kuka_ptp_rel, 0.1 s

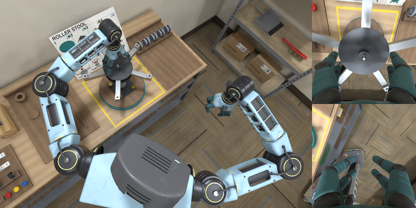R joints 102 67 -80 116 -76 107 -32, 404 -270 1126, 0 -1 -100, -12 -99 1, 36, tips 19 -26 131, 19 26 131, -19 26 131, -19 -26 131. L joints 97 40 -83 78 -87 102 1, 552 233 1095, 1 0 -100, 80 -60 1, 112, tips 19 66 131, 19 -66 131, -19 -66 131, -19 66 131. Torso joints 730. Base. Camera 83 10 1861, 36 -1 -93, 19 -98 9

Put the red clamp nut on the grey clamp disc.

R: PTP_REL {A1 0.01, A2 -0.02, A3 0.01, A4 0.03, A5 0.02, A6 0.01, A7 0.05}
R: GRIP(36.2)
L: PTP_REL {A1 0.10, A2 1.60, A3 0.16, A4 0.99, A5 0.10, A6 0.29, A7 -0.58}
L: GRIP(92.1)
L: SET_thumb({thumb_x 0.0, thumb_y -3.3, thumb_z 0.0})
L: SET_index({index_x 0.0, index_y 2.9, index_z 0.0})
L: SET_middle({middle_x 0.0, middle_y 2.9, middle_z 0.1})
L: SET_ring({ring_x 0.0, ring_y -3.3, ring_z 0.0})
